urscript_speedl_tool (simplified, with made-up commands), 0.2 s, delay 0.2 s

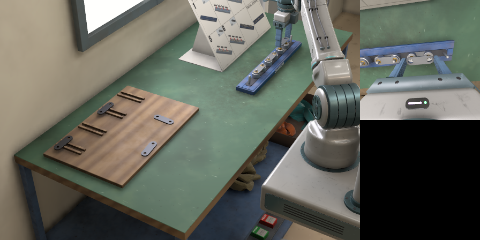R 370 987 1909, 0 100 0, 54 0 84, 74. Base. Camera 1058, -1 58 82, 100 2 0

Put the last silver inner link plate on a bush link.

speedl(in_tool([0.002, 0.001, 0.017, 0.00, 0.00, 0.00]), a=5)
rq_move(108)
set_base([0.000, 0.000, 0.00])
